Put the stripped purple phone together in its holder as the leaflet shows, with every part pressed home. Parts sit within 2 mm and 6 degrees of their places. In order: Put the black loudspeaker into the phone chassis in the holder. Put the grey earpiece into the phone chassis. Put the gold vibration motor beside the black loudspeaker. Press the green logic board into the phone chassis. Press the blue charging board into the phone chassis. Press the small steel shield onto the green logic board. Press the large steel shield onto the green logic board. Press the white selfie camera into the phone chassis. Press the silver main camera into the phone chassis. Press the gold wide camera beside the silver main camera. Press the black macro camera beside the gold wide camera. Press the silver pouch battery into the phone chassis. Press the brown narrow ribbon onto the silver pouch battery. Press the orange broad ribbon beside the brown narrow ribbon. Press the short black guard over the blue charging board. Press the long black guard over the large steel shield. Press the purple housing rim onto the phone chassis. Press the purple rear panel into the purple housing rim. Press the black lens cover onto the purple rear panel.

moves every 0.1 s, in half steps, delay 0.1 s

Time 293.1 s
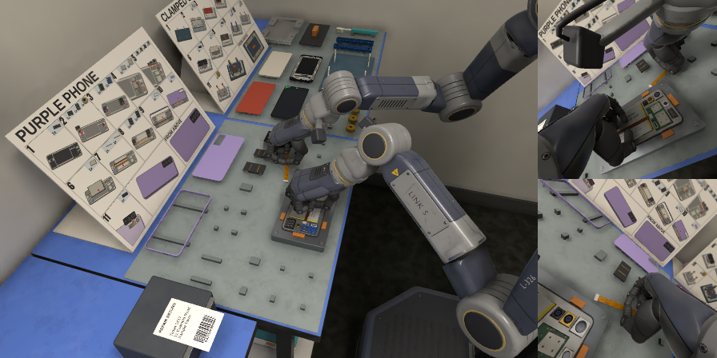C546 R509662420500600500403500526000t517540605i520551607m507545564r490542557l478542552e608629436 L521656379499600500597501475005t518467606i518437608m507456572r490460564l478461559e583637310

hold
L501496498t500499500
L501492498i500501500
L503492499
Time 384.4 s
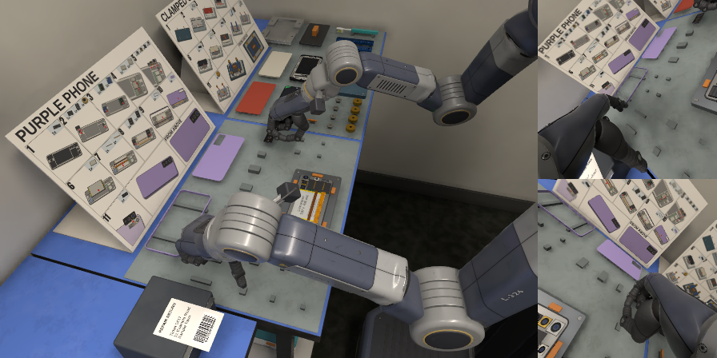C546 R510649426501600500405501530000t518539606i520550607m506544565r490542557l478541552e605629434 L477644341501600500572500431096t516511623i523396625m506396626r490460566l479461560e560630310

L468502546499478502500t500496501
L466502547500478500500t500493502i500504501m500503500r500500497l500500498
L465500549500480500500t500499500i501500500m500500499r500500501l499500500
L464502551499480502500t500496501i501500500m500502500r500500499l500500499
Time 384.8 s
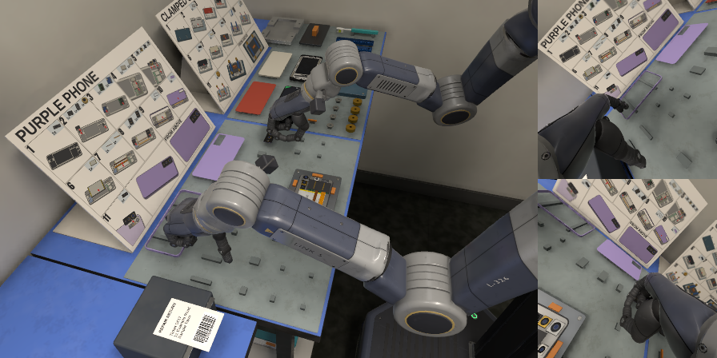C546 R510649426501600500405501530000t518539606i520550607m506544565r490542557l478541552e605629434 L469645352501600500583499444092t515506625i523400626m506398626r490460565l479461559e555627315

L464502551499480502500t500501499i500500499m500503500r500500502l500500501
L466502551501480503500t499500500i499500500m500502500
L468506552501480503500t500496500i500502500m500504500r500500498l500499498
L471510551499480502500t500501500i500499500m500501500r500500501l501500500
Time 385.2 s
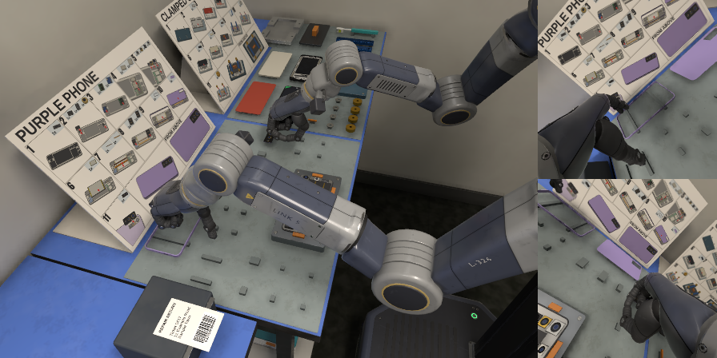C546 R510649426501600500405501530000t518539606i520550607m506544565r490542557l478541552e605629434 L461646363500600500591499458088t515504625i523400626m506401625r490460566l479461559e549622321

L473512545499484502500t500497500i500502500m500503500r500500499l500500499
L479516535500490500500t500502499i500501499m500501500r500500501l500500501
L486522520502494501500t500499500i501500500m500502500
L491526507t500495500i500502500m500503500r500500498l500500499
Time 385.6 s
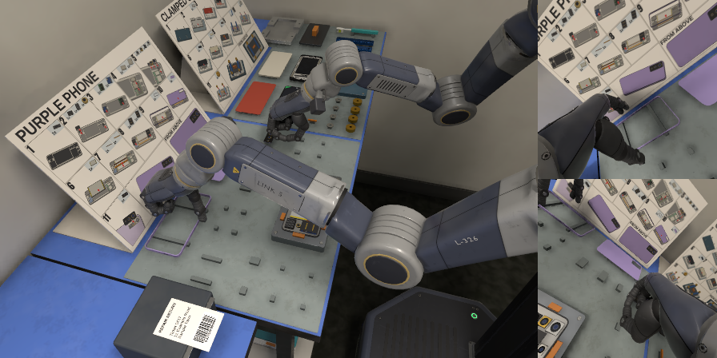C546 R510649426501600500405501530000t518539606i520550607m506544565r490542557l478541552e605629433 L454649373501600499595499469084t515502625i523402626m506403625r490460565l479461559e545617327

L497516501t500501500i500501500m500499500r500500501l500500501
Lt500502499r500500501
hold
hold
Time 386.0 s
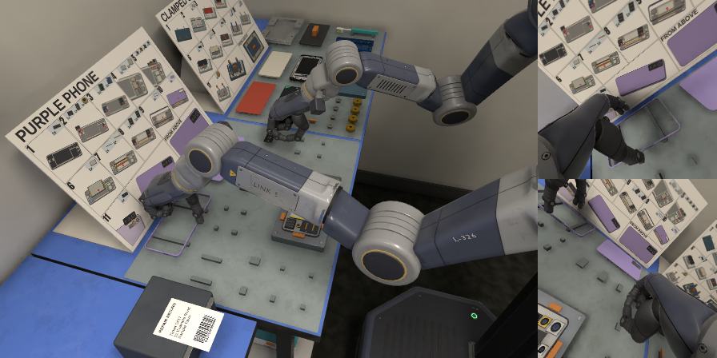C546 R510649426501600500405501530000t518539606i520550607m506544565r490542557l478541552e605629433 L453653374500600500595500470083t515502625i524403626m506403625r490460566l479461559e544616328

L503502499
R501500498 L503508497
L503510497
L503510499
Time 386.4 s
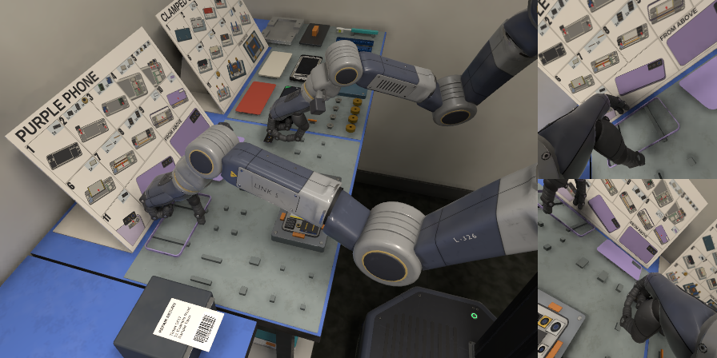C546 R510649426501600500405501530000t518539606i520550607m506544565r490542557l478541552e605629433 L453654374500600500595500470085t515504624i524403626m506403625r490460566l479461560e545617327

L502512501
L500512500
L500510500
L501506498
